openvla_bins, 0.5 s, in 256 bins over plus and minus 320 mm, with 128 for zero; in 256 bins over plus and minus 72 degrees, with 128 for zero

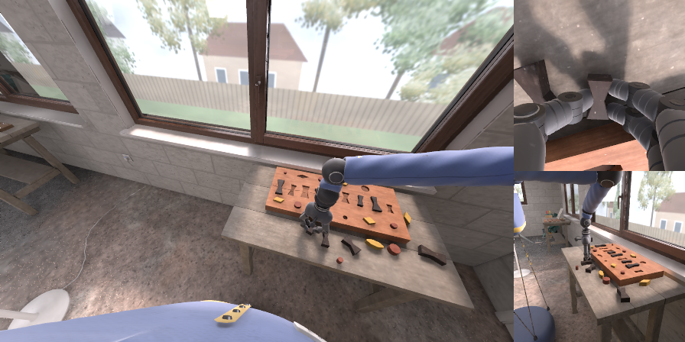R 259 267 808, 1 70 71, -78 -44 45, 13, tips 0 -17 176, 15 18 178, -15 19 178. Base. Camera 792, 0 -71 -71

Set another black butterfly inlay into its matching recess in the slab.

147 107 115 128 125 125 0 128 128 128 128 128 128 128 128 128 128 128 128
